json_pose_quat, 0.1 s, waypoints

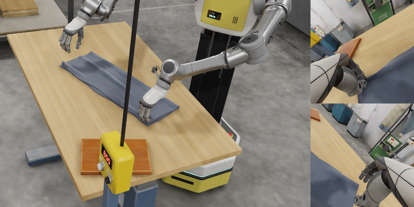R 425 -653 97, 8 -3 -100, 92 -39 9, 44, tips 14 21 134, 25 81 135, 6 81 135, -11 82 131. L 678 -181 25, 1 0 -100, -92 40 -1, 0, tips 19 -50 131, 22 -66 137, 5 -60 134, -11 -58 131. Camera 2057 150 1143, -79 -17 -59, -30 95 13
{"right": {"position": [0.425, -0.653, 0.097], "rotation": [0.035, 0.834, 0.550, 0.025], "gripper": 0.044, "thumb": [0.014, 0.021, 0.134], "index": [0.025, 0.081, 0.135], "middle": [0.006, 0.081, 0.135], "ring": [-0.011, 0.082, 0.131]}, "left": {"position": [0.678, -0.181, 0.025], "rotation": [0.004, -0.549, 0.836, -0.003], "gripper": 0.000, "thumb": [0.019, -0.050, 0.131], "index": [0.022, -0.066, 0.137], "middle": [0.005, -0.060, 0.134], "ring": [-0.011, -0.058, 0.131]}}

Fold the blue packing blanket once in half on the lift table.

{"right": {"position": [0.425, -0.653, 0.098], "rotation": [0.034, 0.834, 0.551, 0.022], "gripper": 0.045, "thumb": [0.014, 0.020, 0.134]}, "left": {"position": [0.678, -0.181, 0.026], "rotation": [0.004, -0.550, 0.835, -0.004], "thumb": [0.016, -0.041, 0.133], "index": [0.025, -0.063, 0.134], "middle": [0.006, -0.064, 0.135], "ring": [-0.011, -0.066, 0.131]}}
